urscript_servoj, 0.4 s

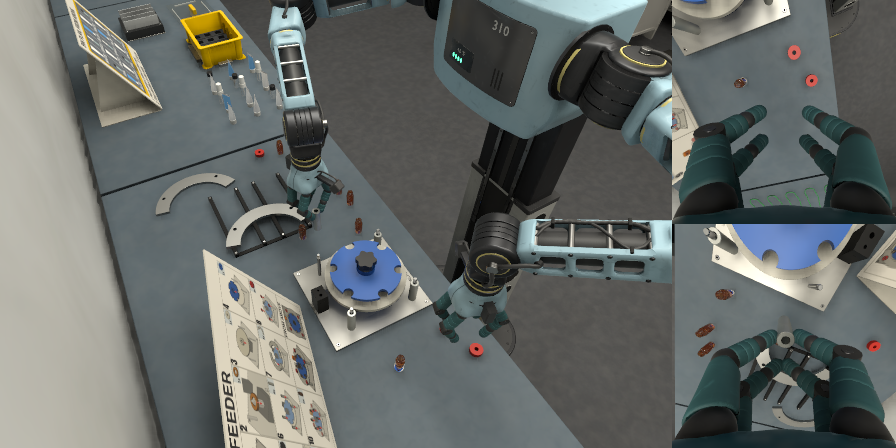R joints 82 32 -105 101 -101 73 -130, 433 -95 1003, 0 -1 -100, 93 36 -1, 13, tips 18 -13 131, 19 16 131, -19 4 131, -19 -8 131. L joints 96 83 -120 130 75 -71 29, 340 308 1031, 0 0 -100, -94 34 0, 36, tips 18 26 131, 19 -26 131, -19 -26 131, -19 26 131. Torso joints 878. Base. Camera 714 544 1753, -31 -57 -76, -87 49 -2
servoj([1.4257, 0.5585, -1.8385, 1.7591, -1.7666, 1.2671, -2.2657]) # right
rq_move(226) # right
set_thumb([0.018, -0.013, 0.131]) # right
set_index([0.019, 0.016, 0.131]) # right
set_middle([-0.019, 0.004, 0.131]) # right
set_ring([-0.019, -0.008, 0.131]) # right
servoj([1.6834, 1.4423, -2.1031, 2.2613, 1.3058, -1.2431, 0.5127]) # left
rq_move(173) # left
set_thumb([0.018, 0.026, 0.131]) # left
set_index([0.019, -0.026, 0.131]) # left
set_middle([-0.019, -0.026, 0.131]) # left
set_ring([-0.019, 0.026, 0.131]) # left
set_torso([0.878])
set_base([0.000, 0.000, 0.0000])

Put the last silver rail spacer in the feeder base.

servoj([1.4060, 0.3494, -1.8048, 1.5240, -1.7207, 1.2752, -2.4297]) # right
rq_move(255) # right
set_thumb([0.018, -0.006, 0.129]) # right
set_index([0.019, 0.005, 0.127]) # right
set_middle([-0.019, -0.005, 0.126]) # right
set_ring([-0.019, 0.001, 0.127]) # right
servoj([1.6835, 1.4436, -2.1032, 2.2624, 1.3057, -1.2427, 0.5122]) # left
set_index([0.019, -0.025, 0.131]) # left
set_ring([-0.019, 0.026, 0.130]) # left
set_base([0.000, 0.000, -0.0004])
